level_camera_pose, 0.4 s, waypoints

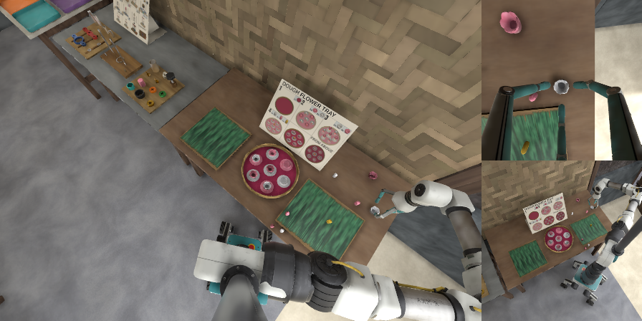R 648 1012 186, 1 100 0, 21 0 -98, 56, tips 0 -34 200, 29 17 199, -30 17 200. Base. Camera 1077, -1 92 39, 100 1 0
R662753296501600500521500402056t500500500i500500500m500500500 B500500500

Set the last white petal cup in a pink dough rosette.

R662763296500600500521500402051t500503500i498499500m502499500
